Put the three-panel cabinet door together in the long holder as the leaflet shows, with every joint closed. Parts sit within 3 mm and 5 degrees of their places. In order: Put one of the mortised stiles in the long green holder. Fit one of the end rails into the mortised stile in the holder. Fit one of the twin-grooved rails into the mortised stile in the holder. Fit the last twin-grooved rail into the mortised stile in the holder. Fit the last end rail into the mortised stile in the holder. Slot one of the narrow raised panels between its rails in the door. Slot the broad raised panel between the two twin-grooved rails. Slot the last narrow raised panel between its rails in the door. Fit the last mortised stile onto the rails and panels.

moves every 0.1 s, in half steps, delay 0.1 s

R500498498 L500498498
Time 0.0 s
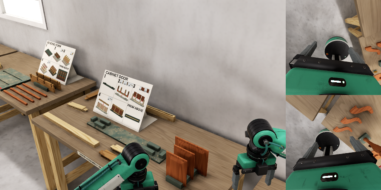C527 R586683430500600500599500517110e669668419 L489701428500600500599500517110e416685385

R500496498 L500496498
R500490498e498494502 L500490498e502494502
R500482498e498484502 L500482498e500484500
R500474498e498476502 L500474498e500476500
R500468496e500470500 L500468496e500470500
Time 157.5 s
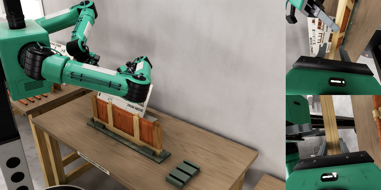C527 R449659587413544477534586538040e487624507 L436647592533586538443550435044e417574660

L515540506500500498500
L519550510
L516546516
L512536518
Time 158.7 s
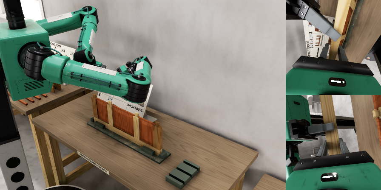C527 R449659587413544477534586538040e487624507 L442661596534586538443551435021e418582662

hold
R496498500500500502500
hold
hold
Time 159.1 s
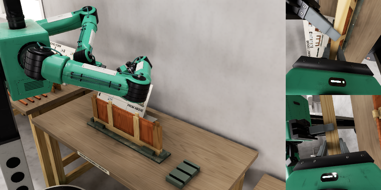C527 R449659587413544477534586538040e487624507 L442661596534586538443551435022e418582662

R498498500500500500520
hold
hold
hold
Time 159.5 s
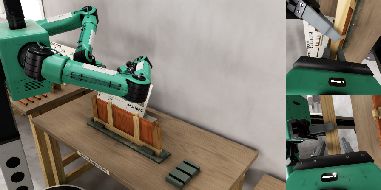C527 R449659587413544477534586538060e487624507 L442661596534586538443551435022e418582662

R498496502
R518486504e507478511
R542478505e514448518
R562486487502510496500e511444489
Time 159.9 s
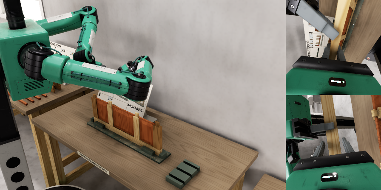C527 R454657587413544477534586538060e489619508 L442661596534586538443551435022e418582662

R569504464505520493500e500466448
R560522439507526491500
R547532425509528489500
R541538422510530487500
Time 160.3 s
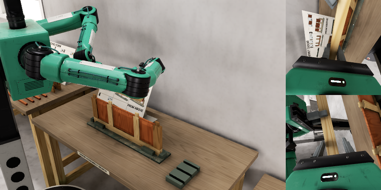C527 R467661576413550495545582535060e486614491 L442661596534586538443551436021e418582662

R539542426510530487500
R539540430510532487500
R538536432508532487500
R539528430508532487500
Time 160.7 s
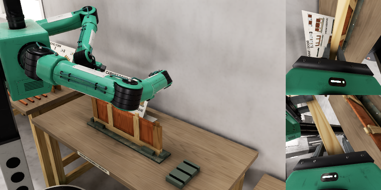C527 R475668562419556516558576529061e480614474 L442661595535586538443551436022e418582662

R543524425508532487500 L496498503
R548518421508534487500 L505508505496496503500
R543510425510534487500 L524522499489500511500
R541508424510534487500 L538536499482500516500
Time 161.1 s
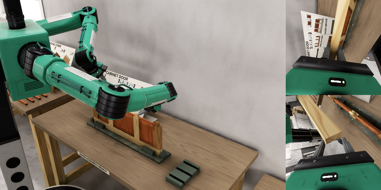C527 R485674543433562541572567517060e466610452 L445663595531589535441546434022e417585664

R543508423510532487500 L544544499480500518500
R546506419510532487500 L545546497478500519500e493544523
R548506415508532487500 L543542495476500519500
R546506415507528489500 L541540495475500521500
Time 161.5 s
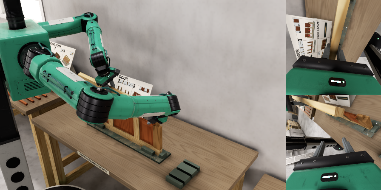C527 R496676526451564559581559502060e454604440 L455673595517597519436526428022e416595669

R542506420507524491500 L539540495475500521500
R533504440505518493500 L539544497476500517500
R523502460503512494500 L536548500480500516500
R510500481 L522540501487500510500
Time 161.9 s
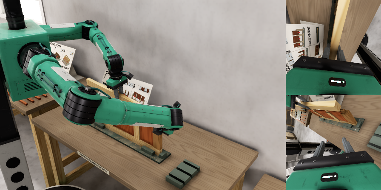C527 R504677512464564568583555493060e449602435 L464684594502600503433503426022e415607670

R501498494500502500500 L508528501
L498514500
hold
L496498502
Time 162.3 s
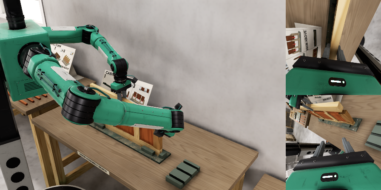C527 R504677511464564568583555493060e448601435 L465688594501600499433500426022e415611670

hold
hold
hold
hold
hold
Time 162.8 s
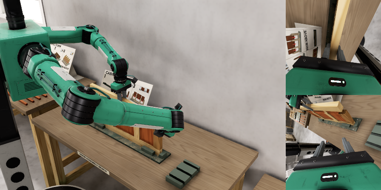C527 R504677511464564568583555493060e448601435 L465688594501600500433500426022e415611670

hold
L496498502500500500500
hold
L498498500498500498500
L498496500496500498500
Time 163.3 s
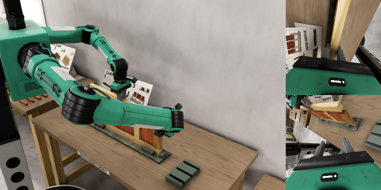C527 R504677511464564568583555493060e448601435 L465688594501600499433500426022e414611670

L498496500496500498500
L498498500498500498500
L496498500498500498500
L496498502496500498500
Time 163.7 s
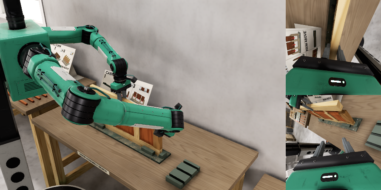C527 R504677511464564568583555493060e448601435 L465688594503600497433500426022e414611671

hold
hold
L498496500
hold
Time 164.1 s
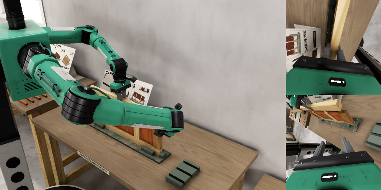C527 R504677511464564568583555493060e448601435 L465688594504600496433499426022e413612672

hold
hold
hold
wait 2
L496500500
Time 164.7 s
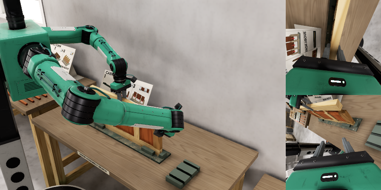C527 R504677511464564568583555493060e448601435 L465688594504600496433499426022e413612672

L496504500500500498500
L498506500
L498506502e503500494
L496508502
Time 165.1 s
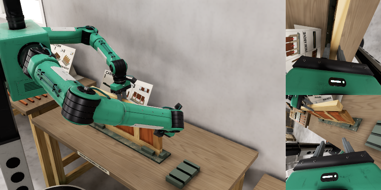C527 R504677511464564568583555493060e448601435 L466690594504600496433500426022e413612672

L496508502
L496510500
L498508500
L498508500
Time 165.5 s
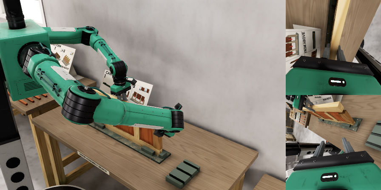C527 R504677511464564568583555493060e449601435 L465692594504600496433500426022e413613672

L496508502
L496508502
L498508502
L498506500
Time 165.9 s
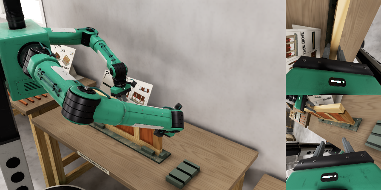C527 R504677511464564568583555493060e449601435 L465695594504600496433500426022e413615671

L498506500
L498506502
L498508502
L496506502
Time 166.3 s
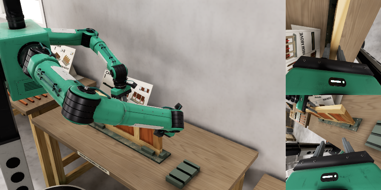C527 R504677511464564568583555493060e449601435 L466697594504600496433500426022e413616671

L496502500
hold
hold
L498498500500500500500
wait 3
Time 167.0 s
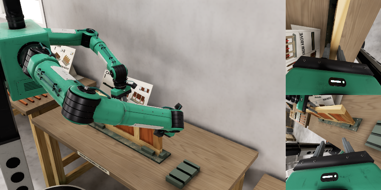C527 R504677511464564568583555493060e449601435 L466697594504600496433500425022e413616671

L496498502500500500520
hold
hold
hold
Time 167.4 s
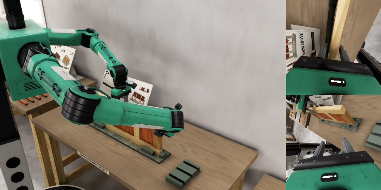C527 R504677511464564568583555493060e449601435 L466697594504600496433500425042e413616671

hold
L498482502
L496460502
L496432502
L498412504
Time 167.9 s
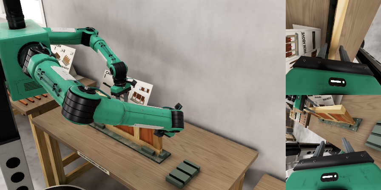C527 R504677511464564568583555493060e449601435 L465689594504600496433500425042e413612672

L496408503e501448510
L492416503e501452506
L492434501e499462506
L496456500
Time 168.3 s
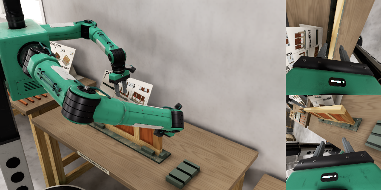C527 R504677511464564568583555493060e449601435 L465672594505600496433500425042e413602675

L496478500
L496490500
hold
hold
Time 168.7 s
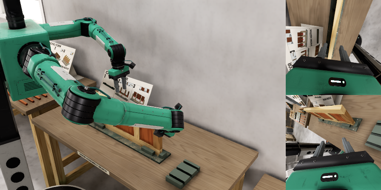C527 R504677511464564568583555493060e449601435 L465669594504600496433500425042e413600675

hold
hold
hold
hold
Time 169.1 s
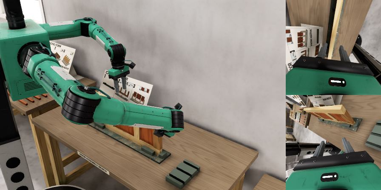C527 R504677511464564568583555493060e449601435 L465669594504600496433500425042e413600675

hold
hold
hold
hold
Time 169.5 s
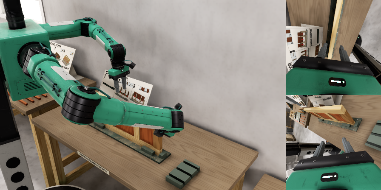C527 R504677511464564568583555493060e449601435 L465669594504600496433500425042e413600675

done
